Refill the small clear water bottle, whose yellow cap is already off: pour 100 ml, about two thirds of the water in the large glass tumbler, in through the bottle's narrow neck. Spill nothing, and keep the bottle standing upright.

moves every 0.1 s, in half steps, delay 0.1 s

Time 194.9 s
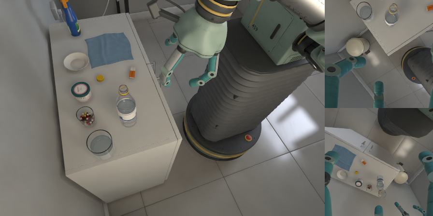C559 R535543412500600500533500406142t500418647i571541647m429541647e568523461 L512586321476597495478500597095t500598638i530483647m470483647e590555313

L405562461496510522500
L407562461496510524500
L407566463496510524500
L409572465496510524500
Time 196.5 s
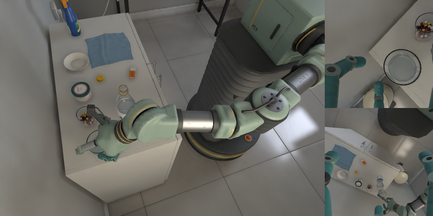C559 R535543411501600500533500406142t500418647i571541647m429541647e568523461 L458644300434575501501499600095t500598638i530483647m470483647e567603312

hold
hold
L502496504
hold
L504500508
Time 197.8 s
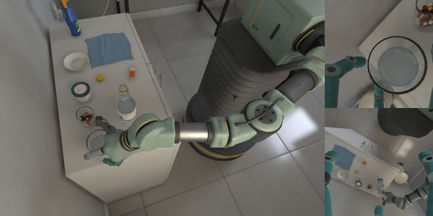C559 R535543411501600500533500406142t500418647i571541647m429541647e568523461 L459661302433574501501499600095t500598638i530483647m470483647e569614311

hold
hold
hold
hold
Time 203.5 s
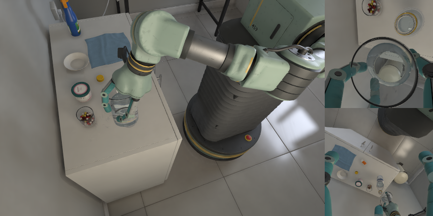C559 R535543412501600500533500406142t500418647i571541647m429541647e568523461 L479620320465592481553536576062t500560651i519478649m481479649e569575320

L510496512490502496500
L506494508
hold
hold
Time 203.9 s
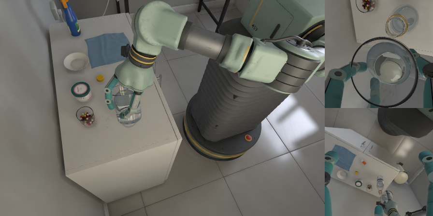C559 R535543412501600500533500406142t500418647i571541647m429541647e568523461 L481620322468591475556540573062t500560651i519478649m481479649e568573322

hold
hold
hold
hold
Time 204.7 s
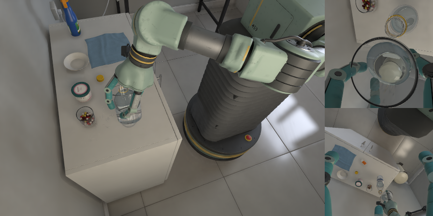C559 R535543412501600500533500406142t500418647i571541647m429541647e568523461 L481620322468591475556540573062t500560651i519478649m481479649e568573322

L502486508484498494500
L500484510480498494500
L500484510482500494500
L502486510484500496500
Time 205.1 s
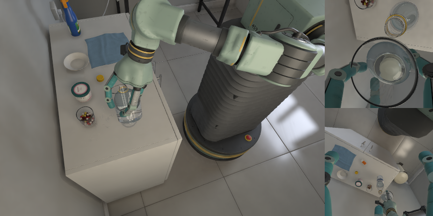C559 R535543412501600500533500406142t500418647i571541647m429541647e568523461 L480619323471590466557544569062t500560651i519478649m481479649e566571328

hold
L504492502
hold
hold
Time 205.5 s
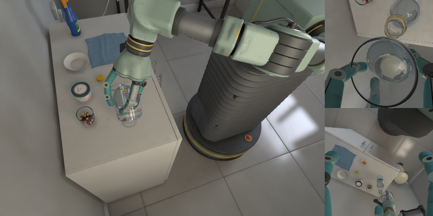C559 R535543412501600500533500406142t500418647i571541647m429541647e568523461 L480618324473588461557547567062t500560651i519478649m481479649e565570329

hold
hold
hold
L504496502
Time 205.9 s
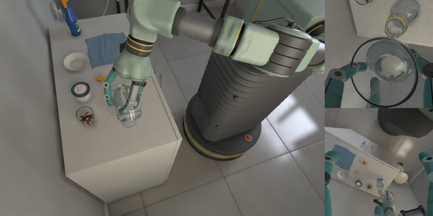C559 R535543412501600500533500406142t500418647i571541647m429541647e568523461 L480618323473588462557547567062t500560651i519478649m481479649e565570329

hold
hold
hold
L504496502
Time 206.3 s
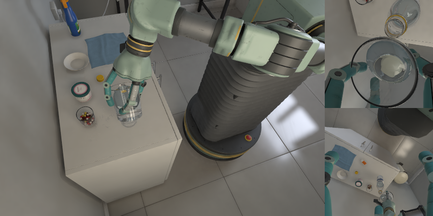C559 R535543412501600500533500406142t500418647i571541647m429541647e568523461 L480618323473588462557547567062t500560651i519478649m481479649e565570329

hold
hold
hold
hold
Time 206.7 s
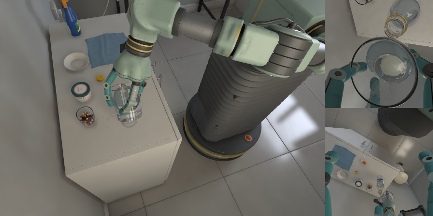C559 R535543412501600500533500406142t500418647i571541647m429541647e568523461 L480618323473588462557547567062t500560651i519478649m481479649e565570329

hold
hold
hold
hold
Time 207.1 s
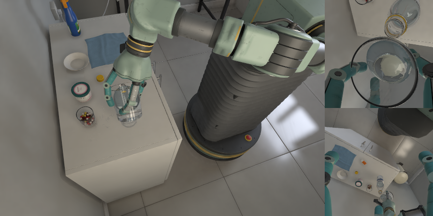C559 R535543412501600500533500406142t500418647i571541647m429541647e568523461 L480618323473588462557547567062t500560651i519478649m481479649e565570329

L504494504498500498500
L504492506496498496500
L502490510490498494500
L500488512486500494500
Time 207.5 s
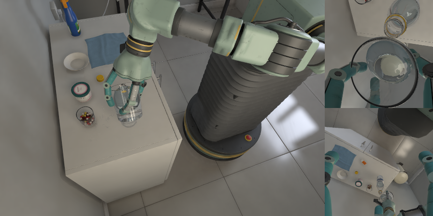C559 R535543412501600500533500406142t500418647i571541647m429541647e568523461 L481618323474588461558547567062t500560651i519478649m481479649e565570330

L500486512482500494500
L500486510480500494500
L500488508480500494500
L502492506482500494500
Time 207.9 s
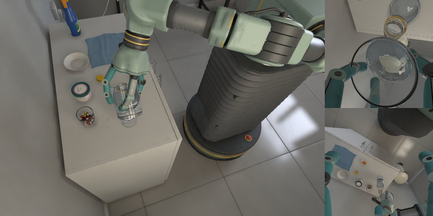C559 R535543412501600500533500406142t500418647i571541647m429541647e568523461 L480617325477585452559551562062t500560651i519478649m481479649e562569336

L502492504488500496500
L504494502
L504496502496500500500
L504496500496500500500
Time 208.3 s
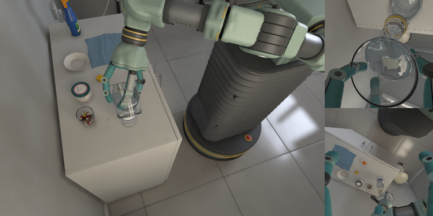C559 R535543412501600500533500406142t500418647i571541647m429541647e568523461 L480616325479581446561554558062t500560651i519478649m481479649e561569340

L504496500496500498500
L504494502496500498500
hold
L504494502496500500500
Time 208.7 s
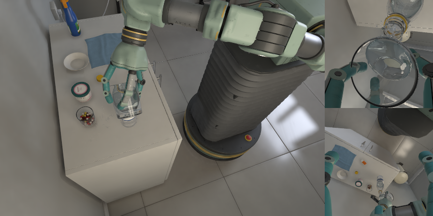C559 R535543412501600500533500406142t500418647i571541647m429541647e568523461 L480616325480580444561555557062t500560651i519478649m481479649e560569341

hold
L504494502496500498500
L504494502496500498500
hold
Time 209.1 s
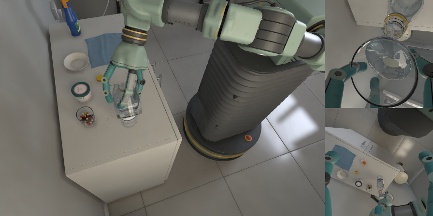C559 R535543412501600500533500406142t500418647i571541647m429541647e568523461 L480616325480579442561556556062t500560651i519478649m481479649e560569342

L504494502496500500500
hold
L504494502496500498500
hold
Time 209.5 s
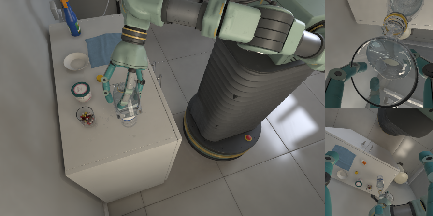C559 R535543412501600500533500406142t500418647i571541647m429541647e568523461 L480616325481578440562557554062t500560651i519478649m481479649e560569343

L504494502
L504494500498500500500
L504494500496500500500
hold
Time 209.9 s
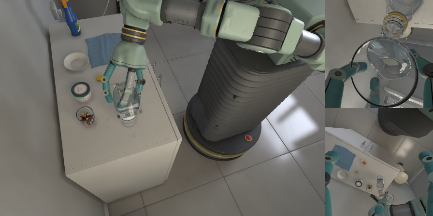C559 R535543412501600500533500406142t500418647i571541647m429541647e568523461 L480615325482577440562557554062t500560651i519478649m481479649e560569343

L504494502
L506492502498500498500
L506492502496500498500
hold
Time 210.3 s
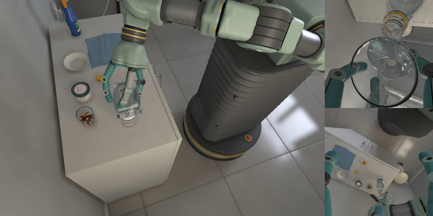C559 R535543412501600500533500406142t500418647i571541647m429541647e568523461 L480615325482576438563558553062t500560651i519478649m481479649e559569344

L504494502496500500500
hold
hold
L502494500498500498500
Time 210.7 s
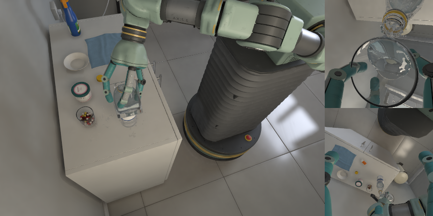C559 R535543412501600500533500406142t500418647i571541647m429541647e568523461 L480615325482575437563558551062t500560651i519478649m481479649e559568345

L502494502496500498500
L504494502
L504494502496500500500
hold
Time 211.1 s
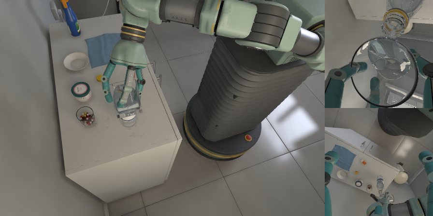C559 R535543412501600500533500406142t500418647i571541647m429541647e568523461 L480615325483574435563559551062t500560651i519478649m481479649e559569346

L504494500496500500500
L504494502
L504494502496500498500
hold
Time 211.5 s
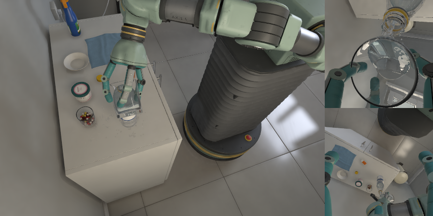C559 R535543412501600500533500406142t500418647i571541647m429541647e568523461 L480614325483573434563560549062t500560651i519478649m481479649e559568346

L504494502
L504494502498500500500
L504494504496500500500
hold
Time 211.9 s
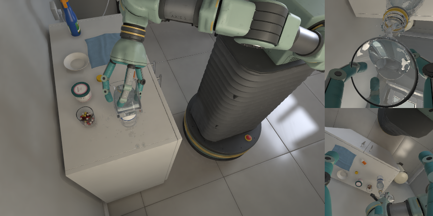C559 R535543412501600500533500406142t500418647i571541647m429541647e568523461 L480614325483572433564560549062t500560651i519478649m481479649e559569347

L504494504496500498500
hold
L504494502496500498500
hold
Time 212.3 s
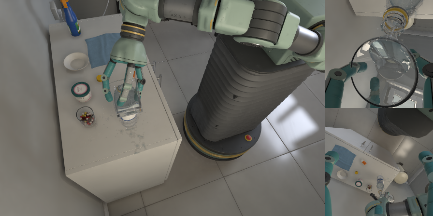C559 R535543412501600500533500406142t500418647i571541647m429541647e568523461 L480614325484571432564560547062t500560651i519478649m481479649e558569348

L504494500496500500500
hold
L506494502496500500500
L506494502
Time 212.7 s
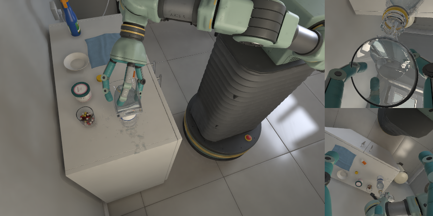C559 R535543412501600500533500406142t500418647i571541647m429541647e568523461 L480613325484570430564561546062t500560651i519478649m481479649e558569349

L504494502496500498500
L504492502
L502494502496500498500
hold
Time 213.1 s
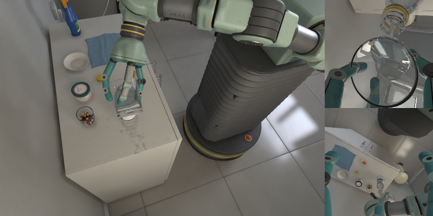C559 R535543412501600500533500406142t500418647i571541647m429541647e568523461 L480613325485569429565561545062t500560651i519478649m481479649e558569350

hold
L504496502496500500500
hold
L504494502496500498500
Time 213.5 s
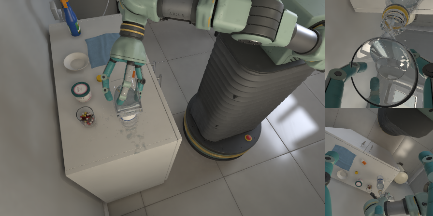C559 R535543412501600500533500406142t500418647i571541647m429541647e568523461 L480613325485568428565562544062t500560651i519478649m481479649e558569350

hold
L504494502496500498500
hold
L504494502496500500500
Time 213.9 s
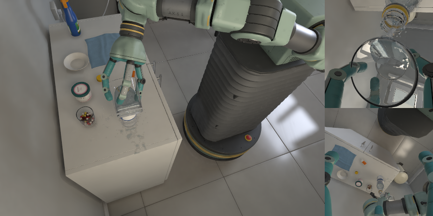C559 R535543412501600500533500406142t500418647i571541647m429541647e568523461 L480613325486566427566562543062t500560651i519478649m481479649e557569351

L504494502496500500500
hold
L504494502496500498500
L504494502
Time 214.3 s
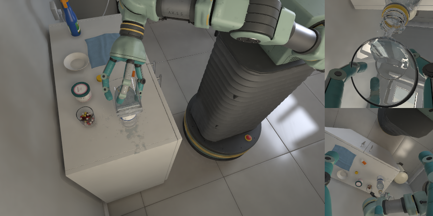C559 R535543412501600500533500406142t500418647i571541647m429541647e568523461 L480612325486565425566563542062t500560651i519478649m481479649e557569352

L504494502496500498500
L504496502500500500500
L504502500512500504500
L504506500528500508500
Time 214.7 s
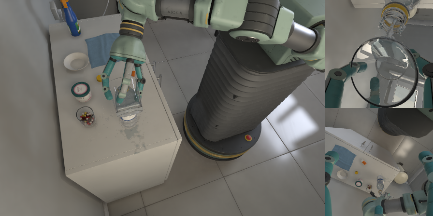C559 R535543412501600500533500406142t500418647i571541647m429541647e568523461 L480612325486564424566563541062t500560651i519478649m481479649e557569353

L506510498540500513500
L506508498542500515500
L506504498530500510500
hold
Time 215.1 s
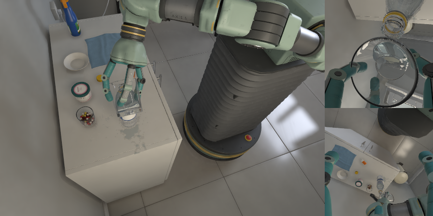C559 R535543412501600500533500406142t500418647i571541647m429541647e568523461 L480615325482576438563558553062t500560651i519478649m481479649e559568345

hold
hold
hold
hold
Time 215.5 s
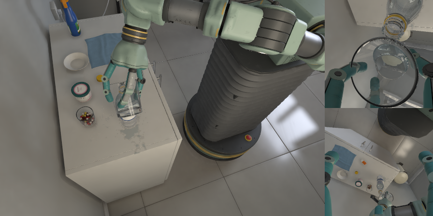C559 R535543412501600500533500406142t500418647i571541647m429541647e568523461 L480615325480580443561555556062t500560651i519478649m481479649e560568342

hold
hold
hold
hold
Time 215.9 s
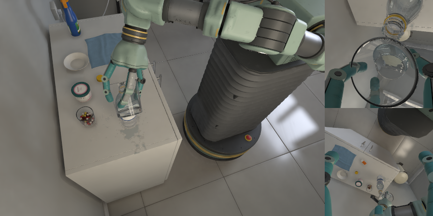C559 R535543412501600500533500406142t500418647i571541647m429541647e568523461 L480615325480580443561555556062t500560651i519478649m481479649e560568342

hold
hold
hold
hold
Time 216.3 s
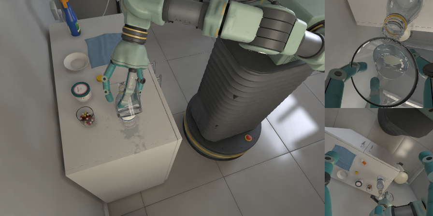C559 R535543412501600500533500406142t500418647i571541647m429541647e568523461 L480615325480580443561555556062t500560651i519478649m481479649e560568342

hold
hold
hold
hold
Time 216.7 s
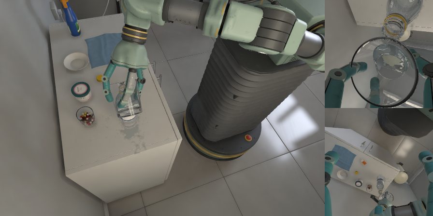C559 R535543412501600500533500406142t500418647i571541647m429541647e568523461 L480615325480580443561555556062t500560651i519478649m481479649e560568342

hold
hold
hold
hold
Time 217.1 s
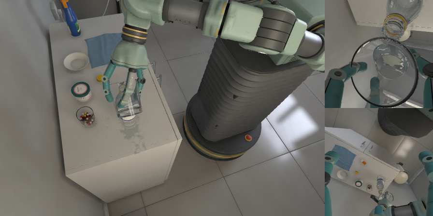C559 R535543412501600500533500406142t500418647i571541647m429541647e568523461 L480615325480580443561555556062t500560651i519478649m481479649e560568342

hold
hold
hold
hold
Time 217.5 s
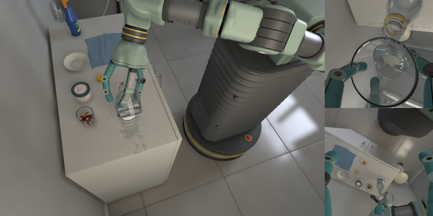C559 R535543412501600500533500406142t500418647i571541647m429541647e568523461 L480615325480580443561555556062t500560651i519478649m481479649e560568342

hold
hold
hold
hold
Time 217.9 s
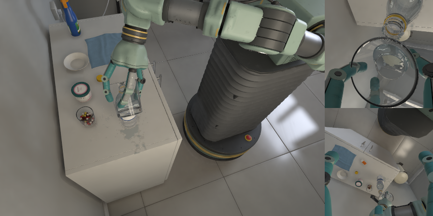C559 R535543412501600500533500406142t500418647i571541647m429541647e568523461 L480615325480580443561555556062t500560651i519478649m481479649e560568342

hold
hold
hold
hold
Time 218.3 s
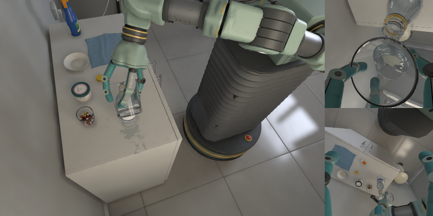C559 R535543412501600500533500406142t500418647i571541647m429541647e568523461 L480615325480580443561555556062t500560651i519478649m481479649e560568342

hold
hold
hold
hold
